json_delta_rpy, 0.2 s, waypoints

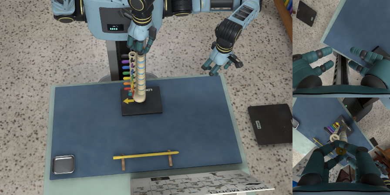R 375 49 358, 0 -3 -100, -74 67 -2, 0, tips 19 -8 131, 19 1 128, -19 8 131, -19 0 126. L 357 347 179, 0 0 -100, 57 -82 0, 35, tips 18 25 110, 19 -25 110, -19 -25 109, -19 25 109. Base. Camera 1106 1 1219, -53 5 -85, 8 100 1

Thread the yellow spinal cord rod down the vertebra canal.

{"right": {"position": {"x": -0.9, "y": -0.6, "z": 0.6}, "rotation": {"roll": -0.1, "pitch": 0.0, "yaw": -36.5}, "thumb": {"thumb_x": -0.6, "thumb_y": 9.2, "thumb_z": -3.9}, "index": {"index_x": 0.0, "index_y": -6.0, "index_z": -3.0}, "middle": {"middle_x": 0.0, "middle_y": -12.0, "middle_z": -6.0}, "ring": {"ring_x": 0.0, "ring_y": 2.0, "ring_z": -1.0}}, "left": {"position": {"x": -0.5, "y": -0.2, "z": 0.4}, "thumb": {"thumb_x": 0.0, "thumb_y": 0.0, "thumb_z": 0.1}, "index": {"index_x": 0.0, "index_y": 0.1, "index_z": -0.4}, "middle": {"middle_x": 0.0, "middle_y": -0.3, "middle_z": 0.1}, "ring": {"ring_x": 0.0, "ring_y": -0.6, "ring_z": -0.1}}, "base": {"forward": 0.3, "left": 0.0, "turn_left": 0.0}}
